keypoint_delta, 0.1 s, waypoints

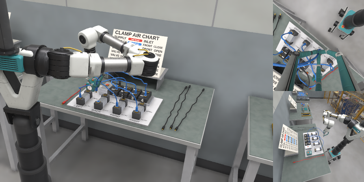R -195 727 1365, 12 99 8, -97 10 20, 3, tips 0 -8 200, 5 3 199, -8 5 200. Base. Camera 1803, 2 48 87, 100 -5 0

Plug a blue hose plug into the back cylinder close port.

R494527503491502500499500497t500508497i492495497m510493496 B500500500
